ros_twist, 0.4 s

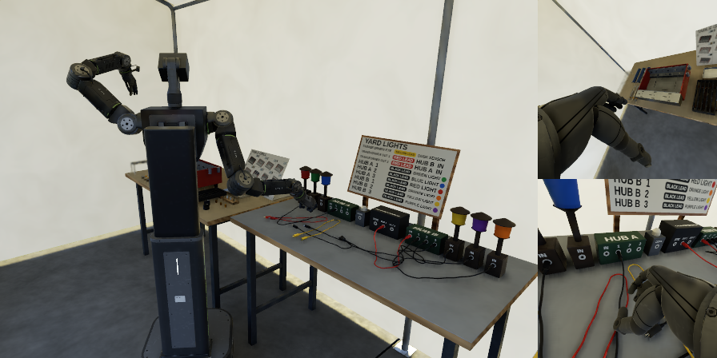R 118 -625 895, 52 4 -86, -11 -99 -11, 15, tips 14 20 90, 14 59 91, 5 36 62, -8 34 56, -18 33 50. L 479 305 1465, 0 0 -100, -100 0 0, 81, tips 13 10 103, 18 -89 104, 3 -90 105, -11 -90 102, -24 -88 86. Base. Camera -1617 -315 1570, 96 -6 -28, -6 -100 0

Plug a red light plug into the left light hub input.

right_twist: {linear: {x: 0.011, y: 0.063, z: -0.001}, angular: {x: -0.16, y: -0.03, z: 0.58}}
right_gripper: {position: 0.015}
right_thumb: {thumb_x: 0.000, thumb_y: 0.000, thumb_z: 0.000}
right_index: {index_x: 0.000, index_y: 0.000, index_z: 0.000}
right_middle: {middle_x: 0.000, middle_y: 0.000, middle_z: 0.000}
right_ring: {ring_x: 0.000, ring_y: 0.000, ring_z: 0.000}
right_little: {little_x: 0.000, little_y: 0.000, little_z: 0.000}
left_twist: {linear: {x: 0.000, y: 0.000, z: 0.000}, angular: {x: 0.00, y: 0.00, z: 0.00}}
left_gripper: {position: 0.081}
left_thumb: {thumb_x: 0.000, thumb_y: 0.000, thumb_z: 0.000}
left_index: {index_x: 0.000, index_y: 0.000, index_z: 0.000}
left_middle: {middle_x: 0.000, middle_y: 0.000, middle_z: 0.000}
left_ring: {ring_x: 0.000, ring_y: 0.000, ring_z: 0.000}
left_little: {little_x: 0.000, little_y: 0.000, little_z: 0.000}
cmd_vel: {linear: {x: 0.000, y: 0.000}, angular: {z: 0.000}}
